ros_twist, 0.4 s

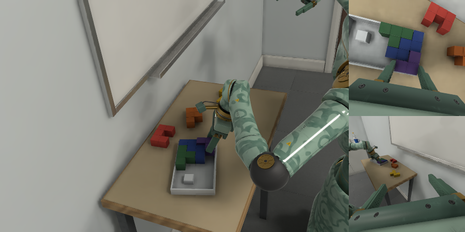R 428 -377 1017, 60 75 -28, 80 -55 26, 110. L 521 282 801, 39 13 -91, 32 -95 0, 58. Base. Camera 147 1124 1600, 41 -69 -59, -90 -43 -11

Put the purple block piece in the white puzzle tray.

right_twist: {linear: {x: 0.000, y: 0.000, z: 0.000}, angular: {x: 0.00, y: 0.00, z: 0.00}}
right_gripper: {position: 0.110}
left_twist: {linear: {x: 0.001, y: 0.000, z: -0.015}, angular: {x: 0.00, y: 0.00, z: 0.00}}
left_gripper: {position: 0.048}
cmd_vel: {linear: {x: 0.000, y: 0.000}, angular: {z: 0.000}}
